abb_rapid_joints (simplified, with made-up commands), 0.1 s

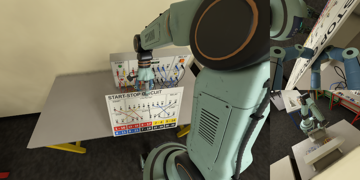R joints -12 18 106 6 82 11, 327 101 302, -50 0 -87, 87 0 -50, 0, tips 0 -10 132, 6 5 132, -5 5 132. Torso joints 320. Base. Head -9 54. Camera 40 201 761, 58 -9 -81, -15 -99 0
MoveAbsJ [-12.4,17.7,106.1,5.7,81.6,10.5], v10, fine, tool0;
g_MoveTo 0.1;
Set_thumb [0.0,-9.9,132.2];
Set_index [5.6,4.8,131.8];
Set_middle [-5.0,4.8,131.6];
Set_torso [320.0];
Set_base [0.0,0.0,0.0];
Set_head [-8.7,54.4];

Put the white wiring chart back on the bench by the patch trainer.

MoveAbsJ [-12.5,17.8,106.0,5.7,81.9,10.6], v20, fine, tool0;
g_MoveTo 10.0;
Set_thumb [0.0,6.2,119.1];
Set_index [-14.1,-7.9,110.8];
Set_middle [14.6,-8.4,111.4];
Set_base [0.0,-0.6,0.0];
Set_head [-8.5,54.3];
